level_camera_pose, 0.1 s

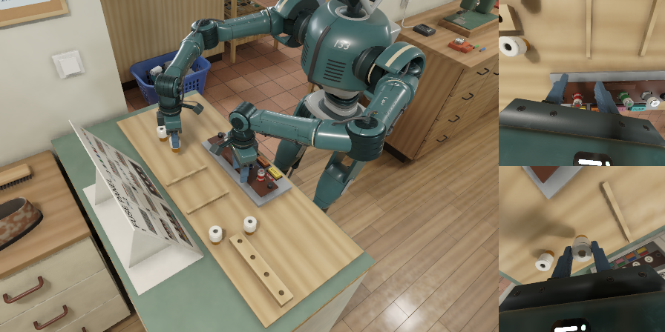R -206 778 844, -1 100 0, 24 0 -97, 35. L 11 765 701, -2 100 -1, -37 0 93, 50. Base. Camera 873, 4 73 69, 100 -5 0
R449695461499600500524500403035 L503691425498600499463500593050 B500500500

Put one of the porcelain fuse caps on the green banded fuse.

R461692461500600500559500419020 L498691412496600499463499593051
